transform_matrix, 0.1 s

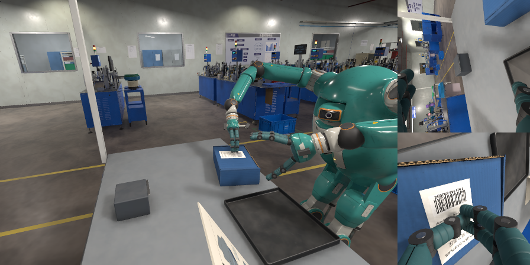R 555 -33 901, 9 64 -76, 11 76 65, 0, tips 0 0 143, 12 3 146, -12 3 147. L 548 272 1008, 84 -39 -38, -34 16 -93, 126, tips 0 75 146, 12 -74 146, -12 -74 147. Base. Camera 806 844 1304, -9 -94 -33, -99 11 -3
right matrix: -0.990 0.110 0.086 0.555 0.140 0.756 0.640 -0.033 0.005 0.646 -0.764 0.901; gripper: 0.000; thumb: 0.000 0.000 0.143; index: 0.012 0.003 0.146; middle: -0.012 0.003 0.147
left matrix: -0.422 -0.342 0.840 0.548 -0.907 0.158 -0.391 0.272 0.001 -0.926 -0.377 1.008; gripper: 0.126; thumb: 0.000 0.075 0.146; index: 0.012 -0.074 0.146; middle: -0.012 -0.074 0.147
base: 0.000 0.000 0.000

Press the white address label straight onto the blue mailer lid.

right matrix: -0.990 0.111 0.085 0.544 0.140 0.756 0.640 -0.033 0.007 0.645 -0.764 0.901; thumb: 0.000 -0.003 0.144; index: 0.012 0.002 0.145; middle: -0.012 0.002 0.146
left matrix: -0.421 -0.344 0.839 0.549 -0.907 0.158 -0.391 0.272 0.002 -0.926 -0.379 1.006; index: 0.012 -0.073 0.146
